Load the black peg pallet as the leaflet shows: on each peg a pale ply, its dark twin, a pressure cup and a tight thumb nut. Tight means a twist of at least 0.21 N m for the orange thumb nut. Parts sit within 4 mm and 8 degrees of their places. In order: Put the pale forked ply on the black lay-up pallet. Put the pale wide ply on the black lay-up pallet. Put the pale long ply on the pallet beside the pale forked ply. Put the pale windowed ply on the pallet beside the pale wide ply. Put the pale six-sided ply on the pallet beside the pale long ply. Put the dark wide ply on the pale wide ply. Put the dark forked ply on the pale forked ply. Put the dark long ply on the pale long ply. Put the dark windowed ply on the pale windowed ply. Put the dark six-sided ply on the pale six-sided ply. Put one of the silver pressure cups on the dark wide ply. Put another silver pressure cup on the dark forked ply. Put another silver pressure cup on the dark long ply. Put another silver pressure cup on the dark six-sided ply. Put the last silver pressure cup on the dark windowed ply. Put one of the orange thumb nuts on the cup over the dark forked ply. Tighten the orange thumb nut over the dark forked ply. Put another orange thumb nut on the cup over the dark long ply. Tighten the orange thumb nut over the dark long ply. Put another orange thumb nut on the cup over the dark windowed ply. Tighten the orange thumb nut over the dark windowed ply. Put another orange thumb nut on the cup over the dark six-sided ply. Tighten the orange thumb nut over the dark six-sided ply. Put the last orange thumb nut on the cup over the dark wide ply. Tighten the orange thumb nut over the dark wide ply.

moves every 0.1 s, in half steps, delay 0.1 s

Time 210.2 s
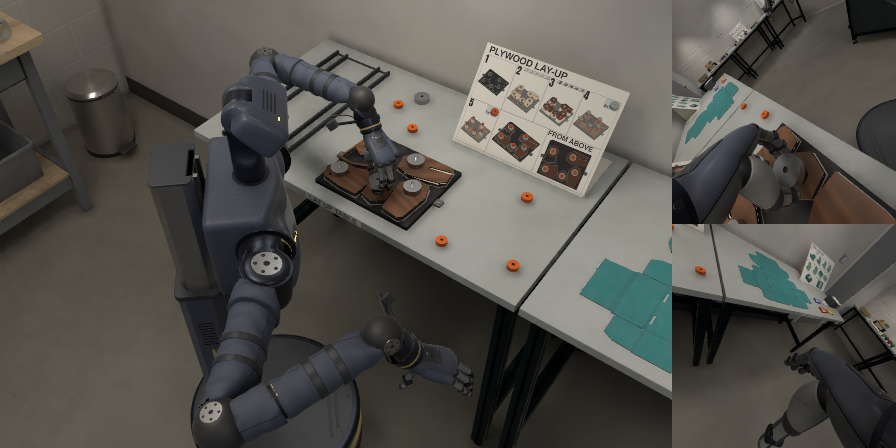C546 R534802425500600500600500507096t515488623i521606624m504606625r487607622l472604602e439768387 L516823595500600500450500587043t515484625i524427625m506427626r490457556l478458551e442773663

L498512498502500500500
L498514498
L500514500
L500508500
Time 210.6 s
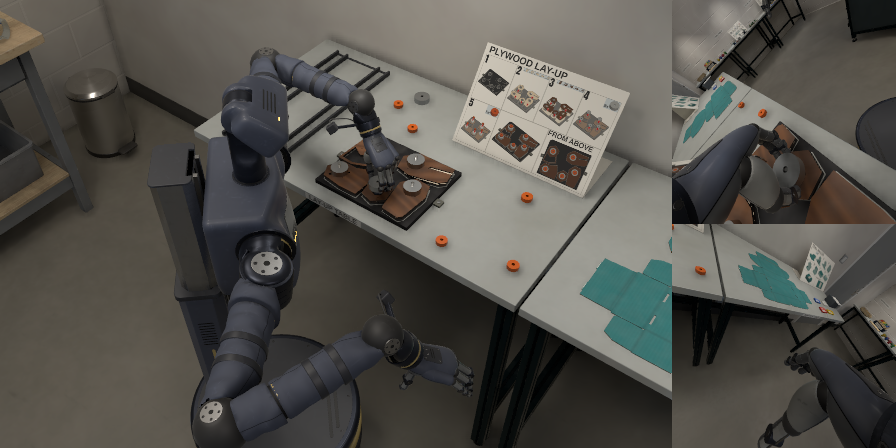C546 R534802425500600500600500507096t515488623i521606624m504606625r487607622l472604602e439768387 L516826595500600501450499587043t515484625i524427625m506427626r490457556l478458551e443773663

hold
L500500500
hold
L500502500
L500512500
L500520500
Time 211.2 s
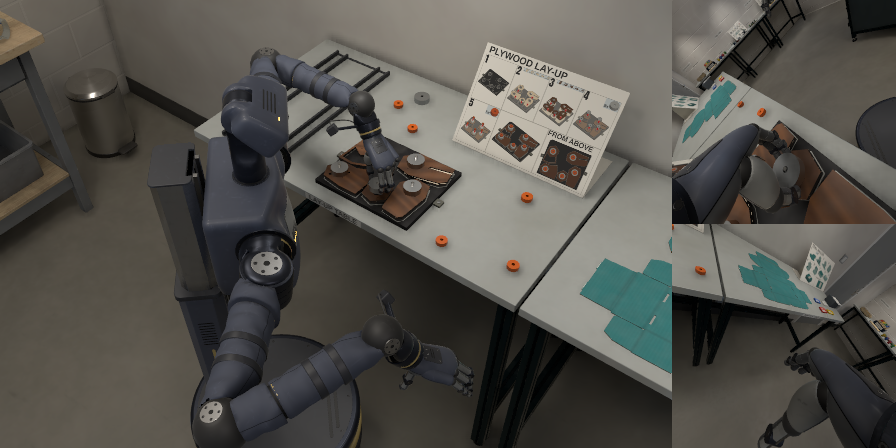C546 R534802425500600500600500507096t515488623i521606624m504606625r487607622l472604602e439768387 L516827595500600501450499587043t515484625i524427625m506427626r490457556l478458551e443773663

L500514500
hold
L498500500
hold
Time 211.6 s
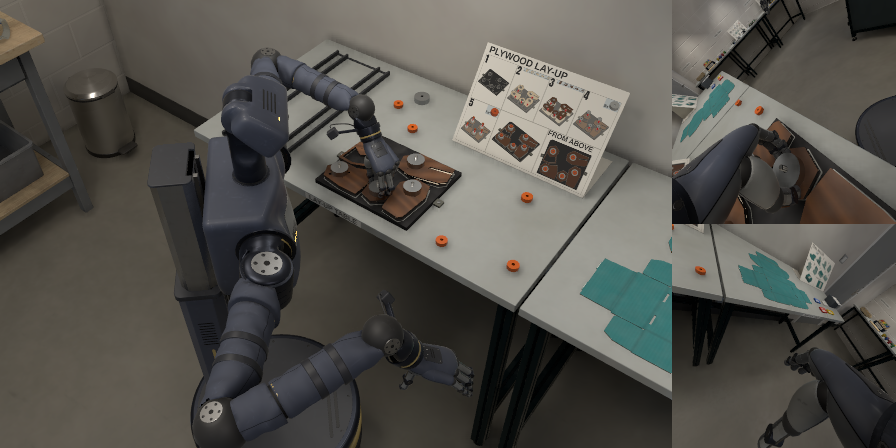C546 R534802425500600500600500507096t515488623i521606624m504606625r487607622l472604602e439768387 L516830595500600501450499587043t515484625i524427625m506427626r490457556l478458551e443773663

Lt501486498i499506499m500508498
Lt500495500i500502500m500503500
Lt500501500i500499500m500499500
L500498500t500502500i500498500m500498500
L500494500500498500500t500503500i500497500m500497500
L502472502t500504500i500496500m500496500
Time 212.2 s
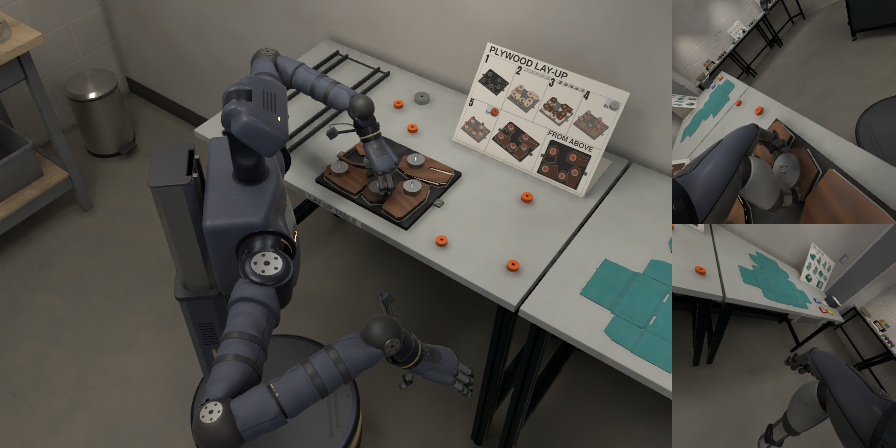C546 R534802425500600500600500507096t515488623i521606624m504606625r487607622l472604602e439768387 L516829595500600501450499587047t515487625i524425625m506424626r490457556l478458551e443773663

L504450510500496500500t500507500i500491500m500490500r500502504l500501504
L516444537500486500500t500504500i500492500l500501503
L527450569500476500500r500502506l501502506
L534470593500468500500l500501503
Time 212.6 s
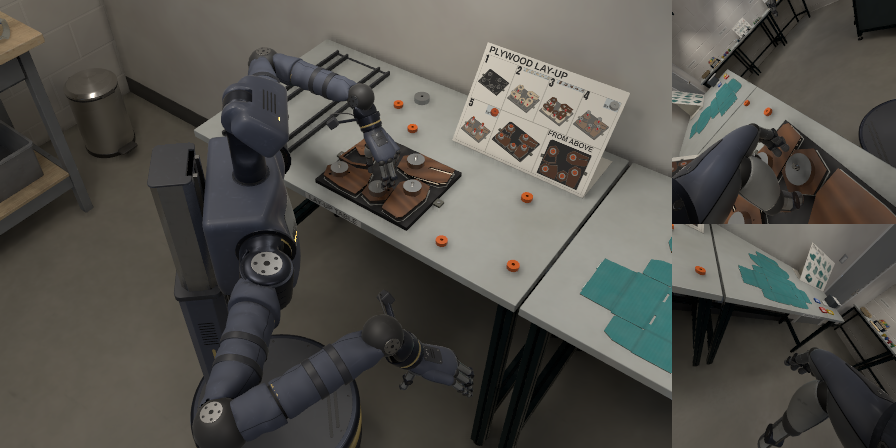C546 R534802425500600500600500507096t515488623i521606624m504606625r487607622l472604602e439768387 L517821598500600501446499584061t515492625i524417626m506416626r490458559l478459553e440772663

L540490604500464500500r500500504l500500503e474508495
L543500610500462502500t500499500r500500502l500500502e482508497
L543500610500460500500r500500502e490504496
L543500608500460500500r500500502l501500501e496500498
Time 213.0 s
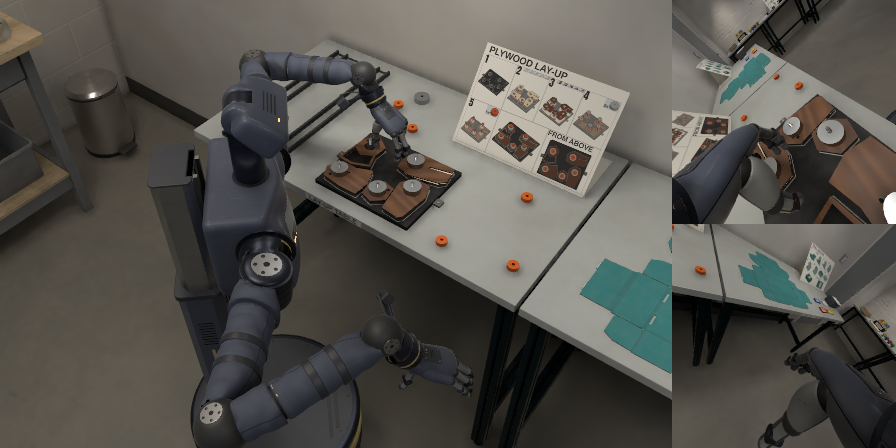C546 R534802425500600500600500507096t515488623i521606624m504606625r487607622l472604602e439769387 L527817624499600500423499564063t515492625i524415625m506414626r490459564l478460558e434774662

L543500608500462500500l501500501e506498498
L543500610502462500500e514498499
L543502610502460500500r500501501
L545500610502460498500
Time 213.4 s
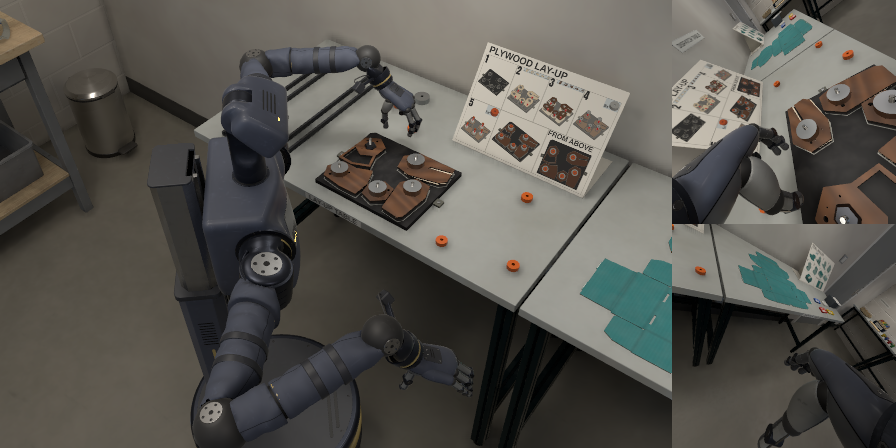C546 R534802425500600500600500507096t515488623i521606624m504606625r487607622l472604602e439768387 L536817648499600499407499538062t515492625i524415625m506414626r490459566l479460559e437773662

L545500608502460498500
L543500608502460500500
L545500608502462500500
L545500608502462500500
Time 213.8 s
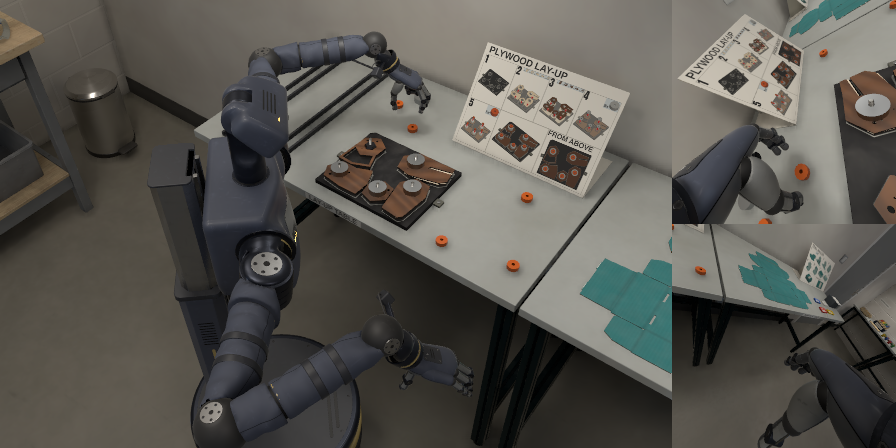C546 R534802425500600500600500507096t515488623i521606624m504606625r487607622l472604602e439768387 L544817670499600499401499512062t515492625i524415625m506414626r490460566l479460559e442772663

L545500608502460498500
L545502608502460498500e568490493
L542506604502462500500e578490487
L533528581504472500500e565500485
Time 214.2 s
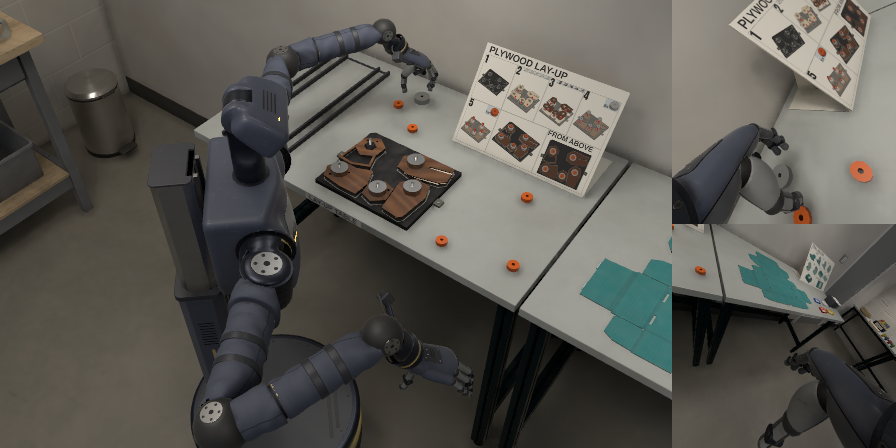C546 R534802425500600500600500507096t515488623i521606624m504606625r487607622l472604602e439767387 L554817697500600498402499478062t515492625i524415625m506414626r490460566l479460559e460771662

L524548553504480500500e550510488
L513550527e528510493
L504540508
L500524500
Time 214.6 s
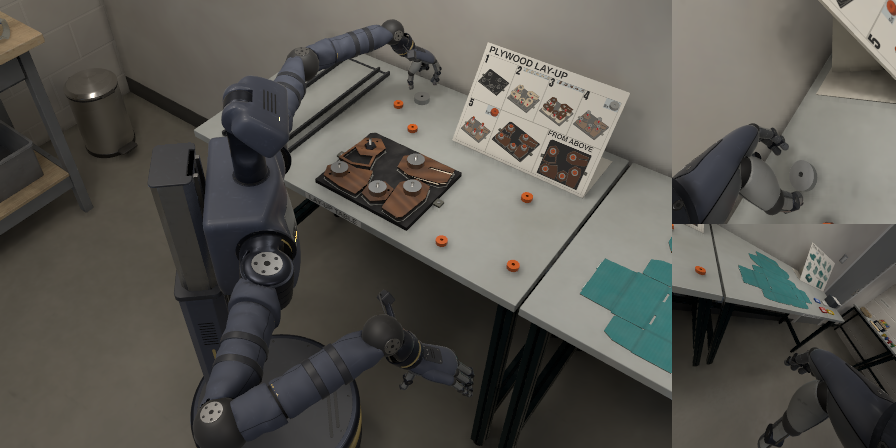C546 R534802425500600500600500507096t515488623i521606624m504606625r487607622l472604602e439768387 L558826707499600499406499466062t515492625i524415625m506414626r490460566l479460559e468773660

hold
hold
hold
L500516498
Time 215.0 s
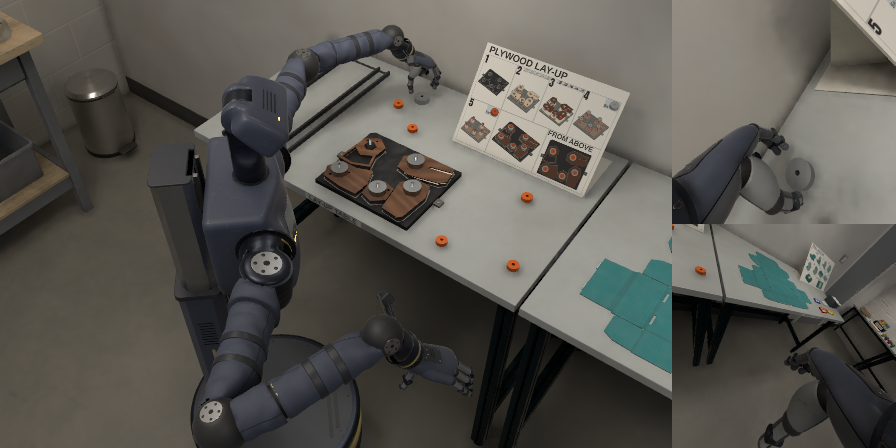C546 R534802425500600500600500507096t515488623i521606624m504606625r487607622l472604602e439768387 L558828707500600500406500467062t515492625i524415625m506414626r490460566l479460559e468773660

L500534496500498498500
L500536498
L500528500500500500500
L502520498
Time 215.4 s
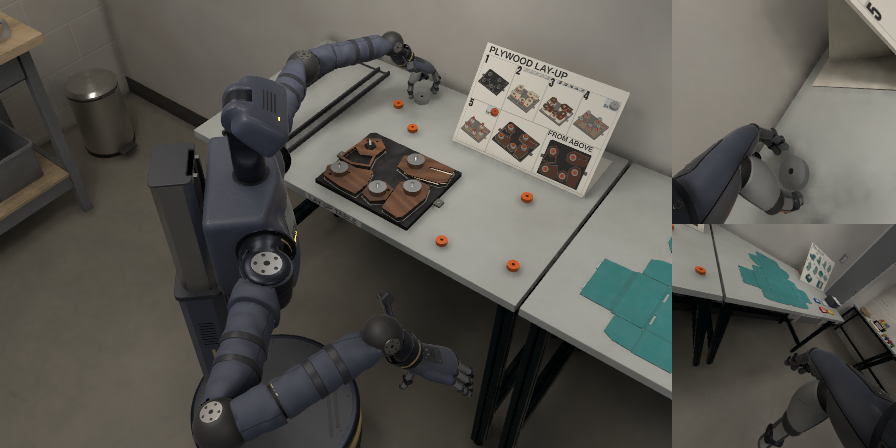C546 R534802425500600500600500507096t515488623i521606624m504606625r487607622l472604602e439768387 L558834707500600500406500466062t515492625i524415625m506414626r490460566l479460559e468775660

L502514498
L500508500
hold
hold
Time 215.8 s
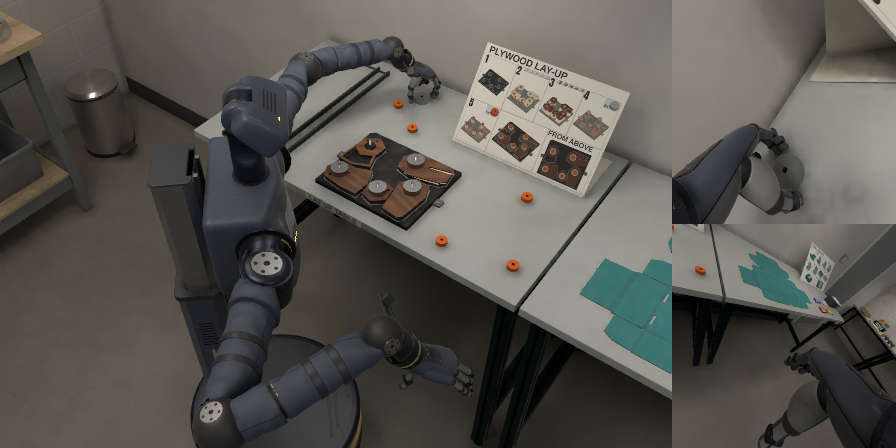C546 R534802425500600500600500507096t515488623i521606624m504606625r487607622l472604602e439768387 L558837707500600500406500466062t515492625i524415625m506414626r490460566l479460559e468776660

Lt500498500i500504500m500505500
Lt500497500i500505500
Li500505500m500506500
Lt500497500i500505500m500506500
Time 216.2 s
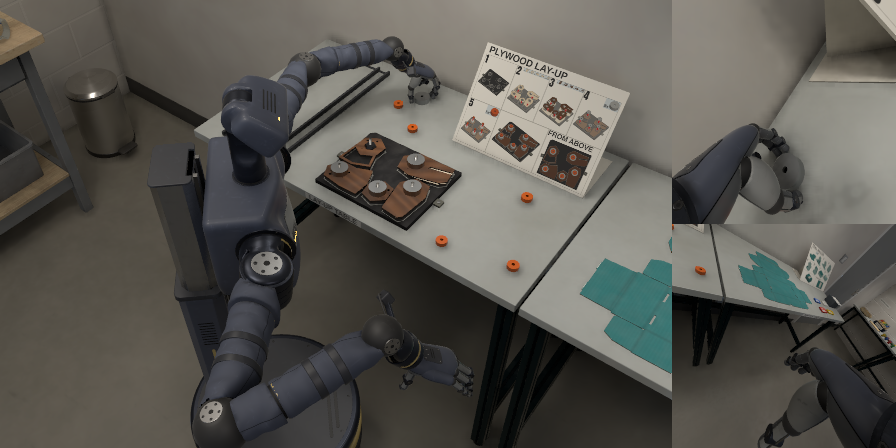C546 R534802425500600500600500507096t515488623i521606624m504606625r487607622l472604602e439768387 L558837707500600500406500466056t515490625i524419625m506419626r490460566l479460559e468776660

Lt500497500i500505500m500506500
Lt500496500i500505500m500506500
Lt500496500i500505500m500506500
Lt500496500i500505500m500502499
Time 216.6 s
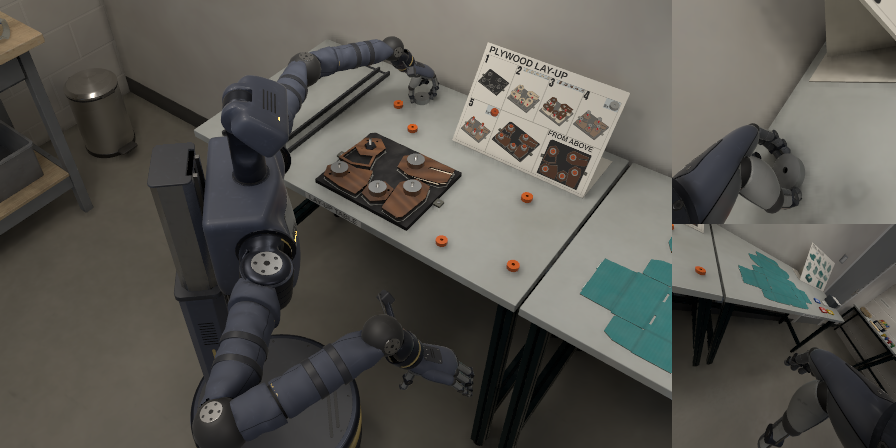C546 R534802425500600500600500507096t515488623i521606624m504606625r487607622l472604602e439768387 L558837707500600500406500466046t515486625i524426626m506426626r490460566l479460559e468776660

Lt500501500i500506500
Lt500497500i500502500m500503499
Lt500489499i499503499m500507499r500499498l500500499
Lt501481497i499506498m500509498r500500497l500500497
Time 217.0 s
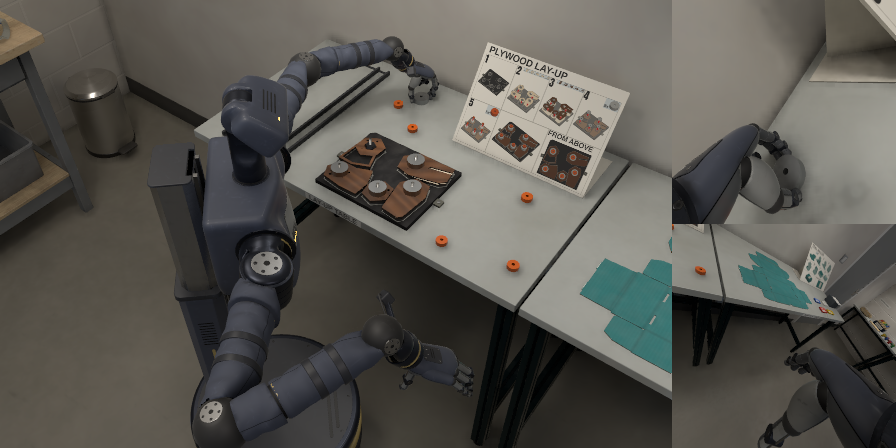C546 R534802425500600500600500507096t515488623i521606624m504606625r487607622l472604602e439768387 L558837707500600500406500466045t515487625i524428626m506427625r490460566l479460559e468776660

L498496500t501480496i499508498m500509497r500500497
L498470502t501480496i499509498m500511497r500500497l501500498
L498440500r500500497l501499498
L494414492500498500500t501481497r500500497l501499498
